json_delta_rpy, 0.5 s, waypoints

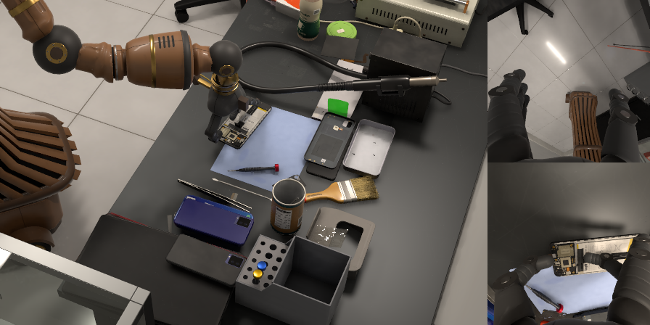R 517 -530 19, 4 5 -100, 80 59 6, 43, tips 0 -31 129, 23 99 132, 0 30 131, -23 100 131. L 699 237 192, 0 0 -100, 0 -100 0, 126, tips 0 76 145, 23 -74 147, 0 -74 147, -23 -74 147. Camera 52 -1708 1438, 25 58 -77, 93 -37 2

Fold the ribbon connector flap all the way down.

{"right": {"position": {"x": 9.6, "y": -7.9, "z": 3.0}, "rotation": {"roll": -0.7, "pitch": 0.1, "yaw": 0.0}, "thumb": {"thumb_x": 0.0, "thumb_y": -0.7, "thumb_z": 0.3}, "index": {"index_x": 0.0, "index_y": 3.0, "index_z": -2.9}, "middle": {"middle_x": 0.0, "middle_y": 0.1, "middle_z": -0.1}, "ring": {"ring_x": 0.0, "ring_y": 2.7, "ring_z": -2.6}}, "left": {"position": {"x": 0.1, "y": 0.0, "z": 0.0}}}
